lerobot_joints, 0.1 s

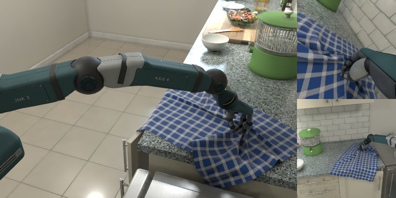R joints 60 71 33 38 0, 478 -685 926, 0 -1 -100, 51 -86 1, 3, tips 15 38 124, 21 56 126, 4 55 125. Torso joints 631. Camera -310 -640 1523, 79 27 -55, 33 -94 1
{"j1.pos": 59.7, "j2.pos": 71.3, "j3.pos": 33.4, "j4.pos": 37.5, "j5.pos": -0.2, "grip.pos": 3, "thumb_x.pos": 14.8, "thumb_y.pos": 37.7, "thumb_z.pos": 124.1, "index_x.pos": 21.3, "index_y.pos": 56.4, "index_z.pos": 125.8, "middle_x.pos": 4.1, "middle_y.pos": 55.3, "middle_z.pos": 125.0, "t1.pos": 630.7}

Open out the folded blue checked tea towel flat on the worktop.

{"j1.pos": 59.7, "j2.pos": 71.4, "j3.pos": 33.4, "j4.pos": 37.5, "j5.pos": -0.2, "grip.pos": 4, "thumb_x.pos": 14.9, "thumb_y.pos": 37.3, "thumb_z.pos": 124.9, "index_x.pos": 21.7, "index_y.pos": 56.8, "index_z.pos": 125.9, "middle_x.pos": 4.1, "middle_y.pos": 55.4, "middle_z.pos": 125.0, "t1.pos": 630.7}
